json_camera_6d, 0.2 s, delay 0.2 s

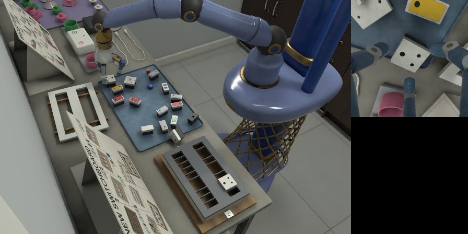R -279 -174 1321, -5 67 74, -93 24 -28, 63, tips 0 -39 147, 34 20 146, -34 20 147. Base. Camera 927, 5 -67 -74
{"arm": {"position": [-0.279, -0.174, 1.321], "rotation": [0.368, 0.704, -0.608, -0.928, 0.244, -0.280], "gripper": 0.063, "thumb": [0.000, -0.039, 0.147], "index": [0.034, 0.020, 0.146], "middle": [-0.034, 0.020, 0.147]}, "base": [0.000, 0.000, 0.000]}

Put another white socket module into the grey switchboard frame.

{"arm": {"position": [-0.280, -0.166, 1.330], "rotation": [0.368, 0.704, -0.608, -0.928, 0.244, -0.280], "gripper": 0.063, "thumb": [0.000, -0.040, 0.147], "index": [0.034, 0.020, 0.146], "middle": [-0.034, 0.020, 0.147]}, "base": [0.000, 0.000, 0.000]}
